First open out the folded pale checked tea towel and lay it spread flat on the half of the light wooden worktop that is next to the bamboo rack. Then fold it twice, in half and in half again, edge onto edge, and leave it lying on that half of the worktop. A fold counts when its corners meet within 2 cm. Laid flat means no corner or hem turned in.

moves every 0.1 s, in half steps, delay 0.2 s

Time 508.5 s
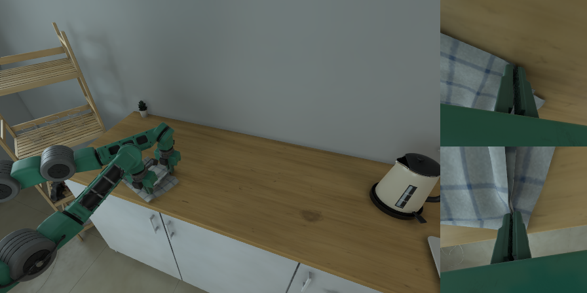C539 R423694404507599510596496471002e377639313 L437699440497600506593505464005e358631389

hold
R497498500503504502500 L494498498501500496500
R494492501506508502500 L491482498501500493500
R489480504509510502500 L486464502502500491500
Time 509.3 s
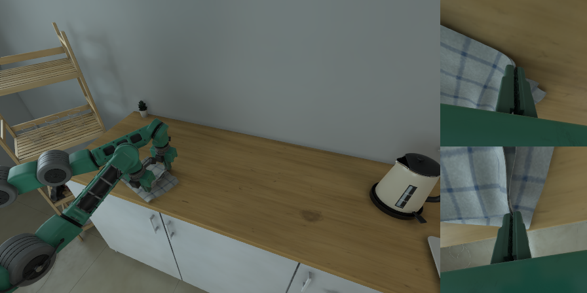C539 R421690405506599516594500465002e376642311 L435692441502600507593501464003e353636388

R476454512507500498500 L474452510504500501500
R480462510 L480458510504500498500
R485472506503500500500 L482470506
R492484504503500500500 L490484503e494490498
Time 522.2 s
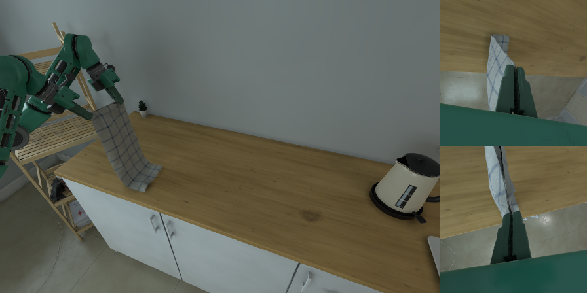C539 R385608419545584530587465467002e339610325 L398613454537593498587465466003e317609401

R460534515499500494500 L460534515497500495500
R462530513498500496500 L462532513498500496500
R465528513498498496500 L466528514498502496500
R473524512 L473524512
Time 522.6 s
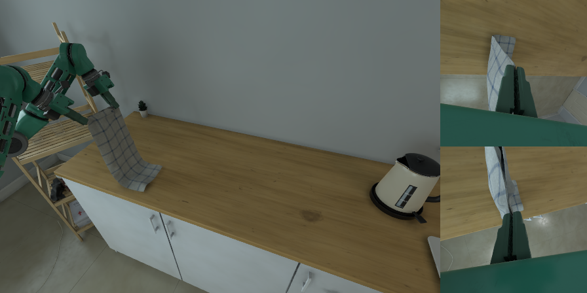C539 R376615423548582530586461467002e334614325 L389620457540592496586461467003e311616401

R478520508500500497500 L478518508498500499500
R489508504 L489510504
L496502502498500499500
hold
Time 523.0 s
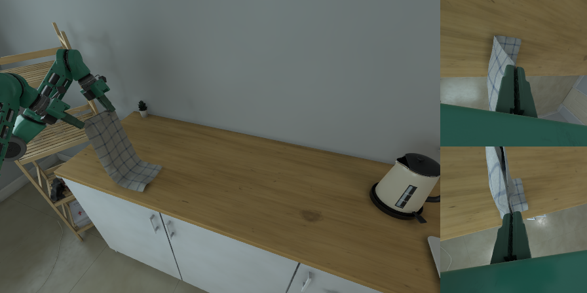C539 R371620425550582529585459467002e332616325 L384625459541591495585460467003e308620401

hold
R500500500
hold
hold
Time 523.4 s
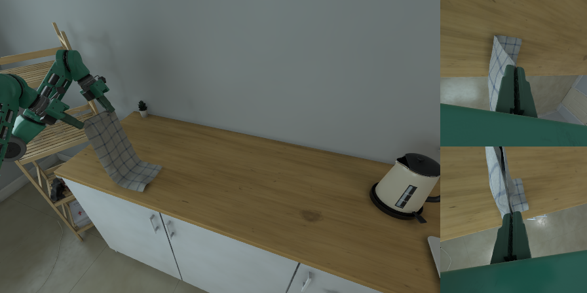C539 R371620425550582529585459467002e332616325 L384625459542591494585459467003e308620401

hold
hold
hold
hold
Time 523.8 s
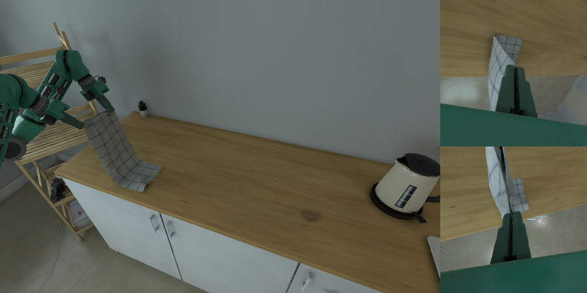C539 R371620425550582529585459467002e332616325 L384625459542591494585459467003e308620401

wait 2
R500504500 L500504500
R500514500e498514499 L500514500e498512499
R500530500e498528499 L500530500e498526499
R498546499e500540497 L500546500e498540496
R500544500e500540497 L500544500e498542499
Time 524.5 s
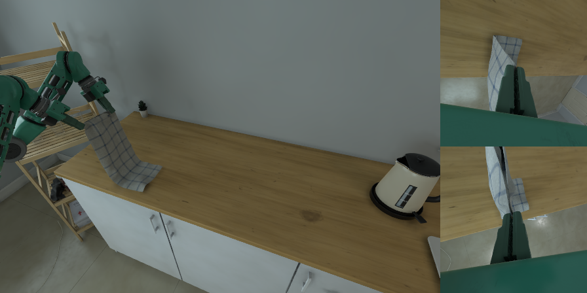C539 R371622425550582529585459467002e332617325 L384627459542591494585459467003e308621401

R500538500e500538500 L500538500e500538500
R500534500e500536500 L502534501e500536500
R500534500e500536500 L500534500e500534500
R500532500e500534500 L500532500e500534500
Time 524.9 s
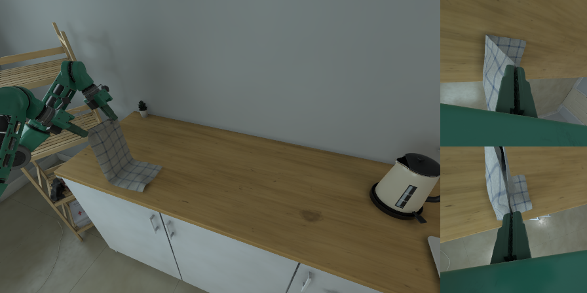C539 R371632425550582529585459467002e331627325 L384637459542591494585459467003e307631401

R500534500e500536500 L500534500e500536500
R500536500e500536500 L500534500e500536500
R500534500e500534500 L500534500e500536500
R500524500e500528503 L500524500e502528501
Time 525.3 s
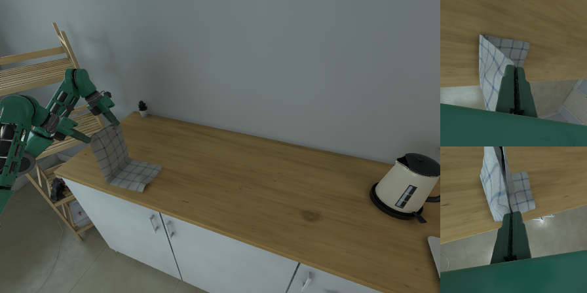C539 R371639425550582529585459467002e331635325 L384644459542591494585459467003e307638401

hold
hold
hold
hold
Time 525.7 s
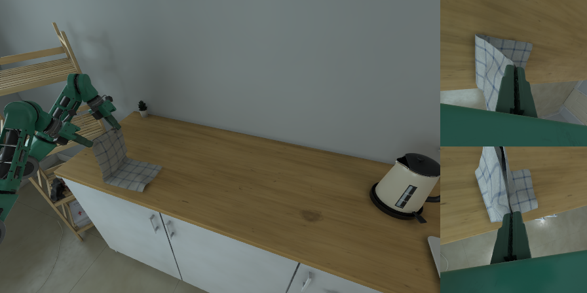C539 R371642425550581529585459467002e332638325 L384647459542591494585459467003e307642401

Re500502500 Le500502500
hold
hold
hold
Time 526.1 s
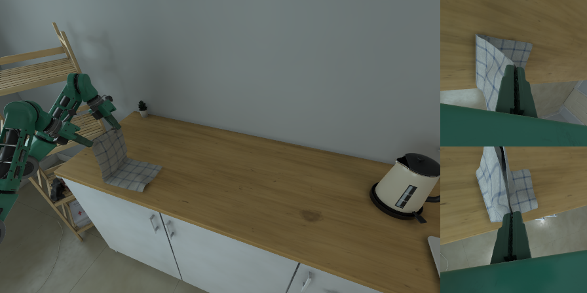C539 R371642425550582529585459467002e332638325 L384647459542591494585459467003e307642401

R497514500 L499514502
R496532502 L498532503
R502552501499502502500 L502548501500498503500
R510560500499502504500 L508556499503498505500
R526562493501502508500 L522556494504500508500
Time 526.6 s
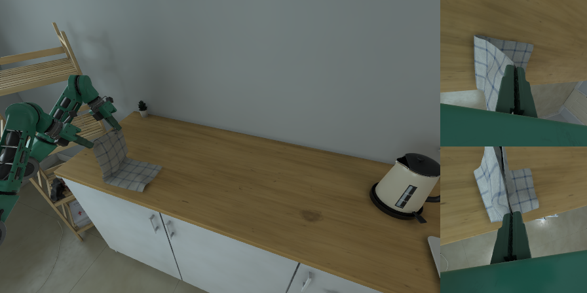C539 R370647425550582529585459467002e331641324 L383652460541591495585459467003e307645400

R538560487502500514500 L533556490504500511500
R545558485502500517500 L541550486506500515500
R546554483500502516500 L542550485506500515500
R545554482499502517500 L541546486506500515500
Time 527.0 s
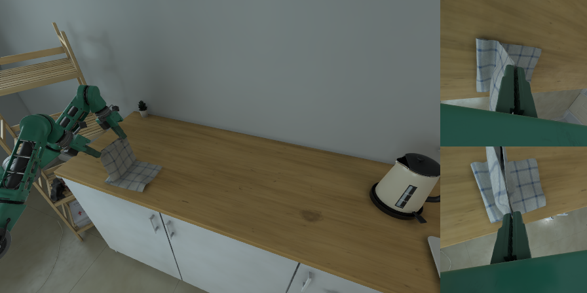C539 R376660423544585529588466466002e336648321 L388664458535594497588467466003e310648398

R546554483499502517500 L541548486506500515500
R546554483501502518500 L542546485507500513500
R546552483501502518500 L544548483506500515500
R548554481500500520500 L542548485508500516500
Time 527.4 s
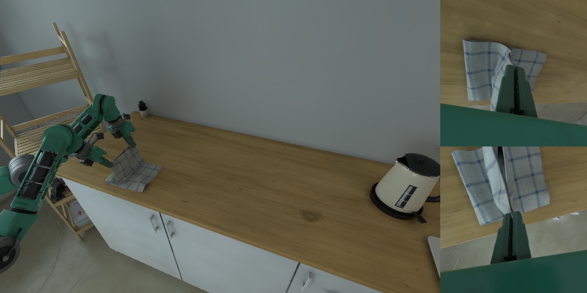C539 R386671420533590528591477465002e343651317 L397674455524597501591478465003e317648396

R546550483497500520500 L541544486508500516500
R542544485497500520500 L535540487508500516500
R534540486498502519500 L531534489506500515500
R527534488499502514500 L525528491506500512500
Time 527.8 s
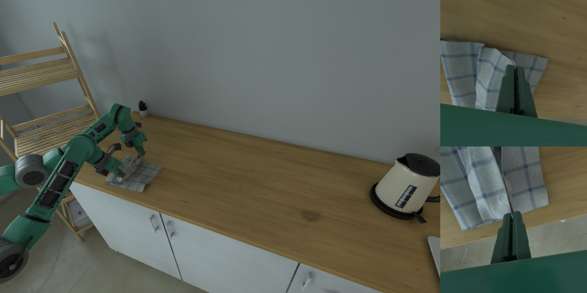C539 R395682416520594527593490465002e350651315 L406684452512599506593491464003e325645395

R519524492500500510500 L518520494504500508500
R510512497 L508510496502500504500
R503504500500500503500 L503504500
hold
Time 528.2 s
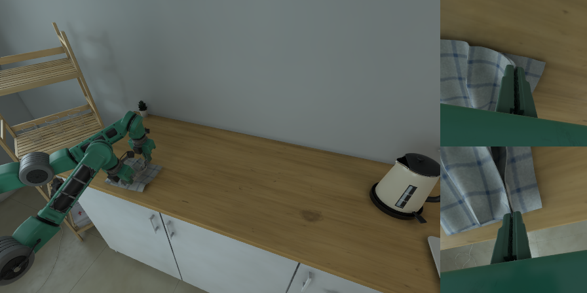C539 R401688414512596526593498464002e354651315 L411689450505599509593499464003e329643394

L500500500
hold
hold
hold
R496486502499500494500 L496488502498500496500
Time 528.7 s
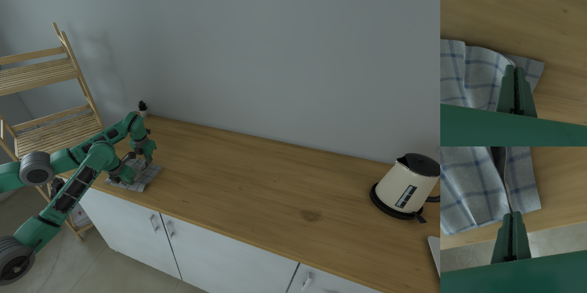C539 R401689414510596526593500464002e354651315 L411689450504599510593500464003e330642394

R489472504500500490500 L492474504496500492500
R481456508500498484500 L485460506494500488500
R478446508499498482500 L482452506492500484500
R478438508499500479500 L481444505493500479500
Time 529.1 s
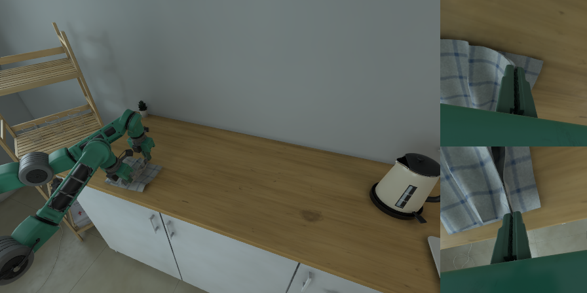C539 R399683414517595526593493464002e352651315 L410684450510599507593494464003e327643395

R477438510498500476500 L479442507492500478500
R474436510500498474500 L478440508490500480500
R473436512500498474500 L477440510490500480500
R466442514501498476500 L470446512492500481500
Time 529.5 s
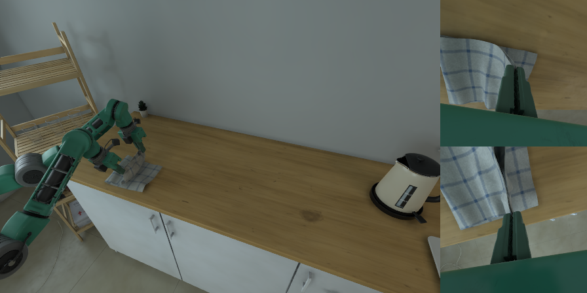C539 R394670416533591526591477465002e346649317 L405672452525597502591478465003e321645396

R459448516502496478500 L462454513494500482500
R455452518503496480500 L458456515494500482500
R455450518504496478500 L458456515494502482500
R454452520504496478500 L459454516492502481500
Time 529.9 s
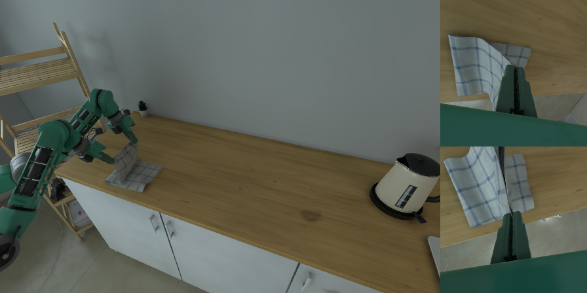C539 R386658420546584528587463467002e339648320 L398661455538593497587464467003e314647399

R451456520503496480500 L456460517492500484500
R447468522502496481500 L450472519494500485500
R442482523500498484500 L443486521494500488500
R436492523499498489500 L439494523496500489500
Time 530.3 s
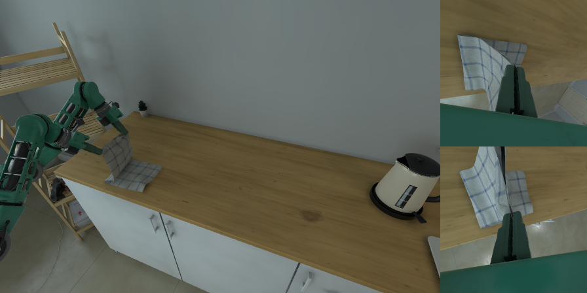C539 R376649424557576532582452469002e331646321 L388653458549587492582452468003e307648401

R439496523500498490500 L442498523496500492500
R460508515 L462508513
R486520505 L486520505
R521530493499500504500 L521530493502500504500
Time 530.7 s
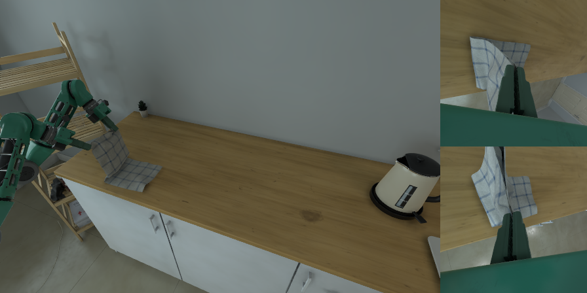C539 R364648429562572532579446470002e326644323 L377652463554584490579446470003e301651402

R544538483500502510500 L542534485504500508500
R556540480500502513500 L552536482506500512500
R554542479500502516500 L550540481506500512500
R550542481499504517500 L546540483506500512500
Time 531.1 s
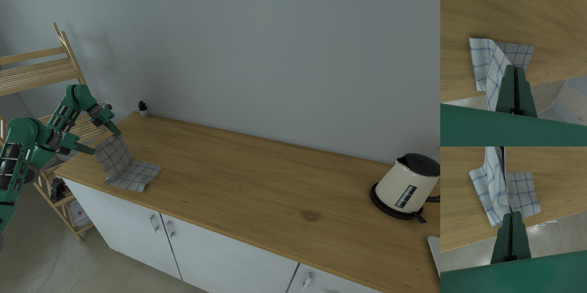C539 R371656426558575531581450469002e329648321 L384660460549587492582451469003e304652400

R549546480498504519500 L546542483506500515500
R550546481498504519500 L547542486506500515500
R550546481498504519500 L545540485506500515500
R548548481497504520500 L542544485506500518500
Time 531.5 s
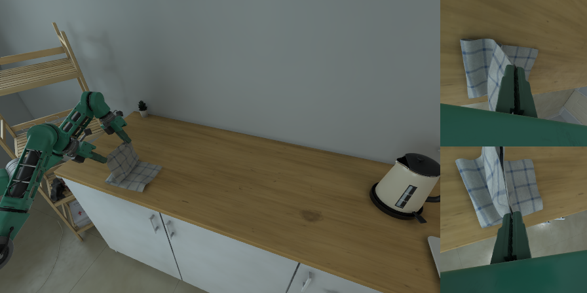C539 R380664423550582529585460467002e334651319 L392667457541591495586460467003e308652398

R545550482498502522500 L542544485508500519500
R544550483497502523500 L540544485508500519500
R542552482497502523500 L538544487508500519500
R541550484499502524500 L538546487508500519500
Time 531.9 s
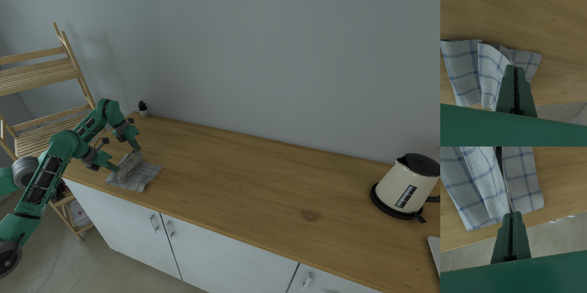C539 R390675419538589527590473466002e342653317 L401677454528596499590473465003e316651397

R541550484499502524500 L538544487510500520500
R537542486500502523500 L533538487510500520500
R531538486500502523500 L529534489508500519500
R523530490501500518500 L522528492506500515500
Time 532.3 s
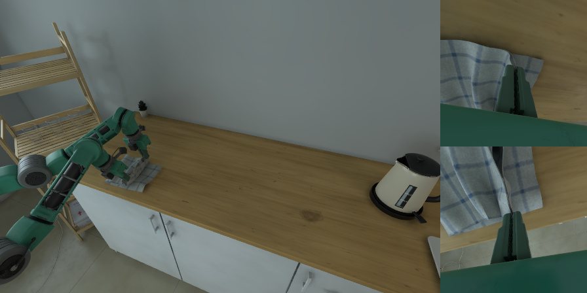C539 R400686415520595525593490464002e351652315 L410687450512599506593491464003e326646395

R518520494500500513500 L517518495504500511500
R508512496499500507500 L508508496502500507500
hold
hold
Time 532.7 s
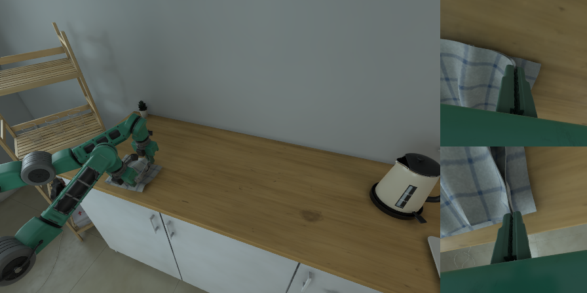C539 R403691413511596525593499464002e355651314 L414691449504600509593499464003e331642395

hold
R500500500
hold
R506504499499500502500 L503504500
R511510496 L507510498
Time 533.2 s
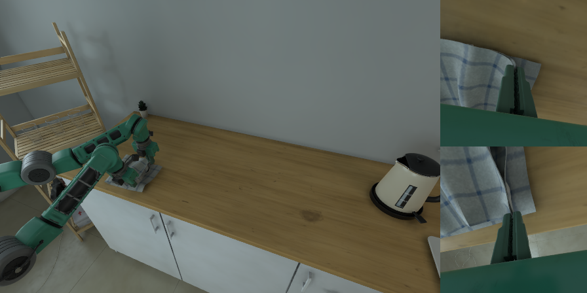C539 R404691413510596525593499464002e356650314 L414691449504600509593500464003e331641395

R518516494496500502500 L511514496
R521518493496500502500 L514516495
R519518495496500502500 L511518496
R512520494493500502500 L510514497
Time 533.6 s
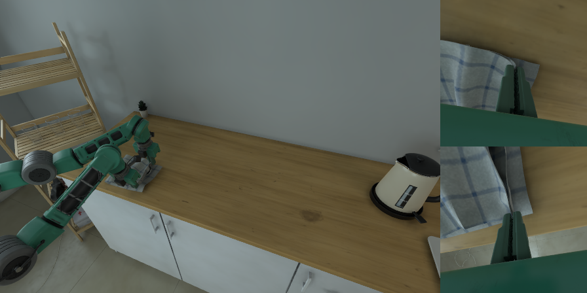C539 R406694412509597523593500464002e357648315 L415694448503600509593500464003e333641394

R507518498 L505514497
R504516498496500502500 L504510498500500500510
L501504498500500500507
R501506498 L500496500500500500515
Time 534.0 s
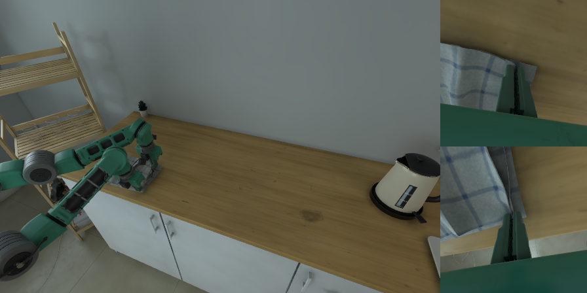C539 R409697411508598520593500464002e359646316 L417697448503600509593500464003e334641394

L500490500
L501488498500500500523
L504482498
L504478498500500500528
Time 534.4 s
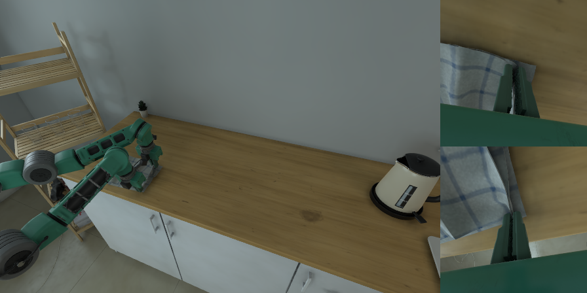C539 R409698411507598519593500464002e359645316 L417696448503600509593500464010e334641394

L504472498
L501468498500500500520
L498462499
L493462502
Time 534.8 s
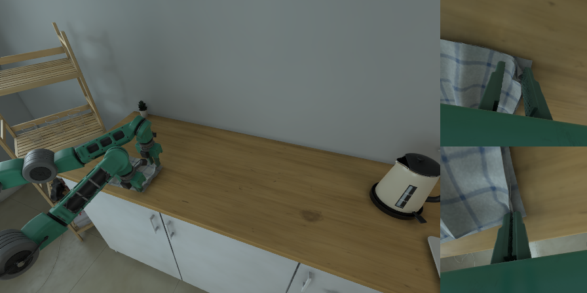C539 R409698411507598519593500464002e359645316 L418691447504600509593500464037e334638394

L493474502
L497490500
hold
hold
